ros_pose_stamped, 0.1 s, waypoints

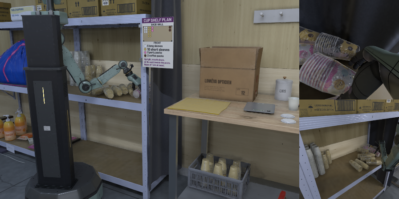R 334 -567 886, 41 -3 -91, -44 -88 -17, 97, tips 19 -3 149, 28 113 150, 5 113 150, -16 114 146. Base. Camera -1814 -900 1326, 97 11 -23, 11 -99 -1
pose: {position: {x: 0.3340, y: -0.5675, z: 0.8859}, orientation: {x: -0.947, y: 0.243, z: -0.205, w: 0.038}}
gripper: {position: 0.0970}
thumb: {thumb_x: 0.0193, thumb_y: -0.0027, thumb_z: 0.1489}
index: {index_x: 0.0276, index_y: 0.1133, index_z: 0.1501}
middle: {middle_x: 0.0048, middle_y: 0.1134, middle_z: 0.1497}
ring: {ring_x: -0.0163, ring_y: 0.1142, ring_z: 0.1456}
base: {forward: 0.0000, left: 0.0000, turn_left: 0.000}

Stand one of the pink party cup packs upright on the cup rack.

pose: {position: {x: 0.3368, y: -0.5663, z: 0.8757}, orientation: {x: -0.947, y: 0.243, z: -0.205, w: 0.038}}
gripper: {position: 0.0966}
thumb: {thumb_x: 0.0197, thumb_y: -0.0022, thumb_z: 0.1487}
index: {index_x: 0.0276, index_y: 0.1136, index_z: 0.1501}
middle: {middle_x: 0.0049, middle_y: 0.1137, middle_z: 0.1497}
ring: {ring_x: -0.0163, ring_y: 0.1144, ring_z: 0.1455}
base: {forward: 0.0007, left: 0.0000, turn_left: 0.001}
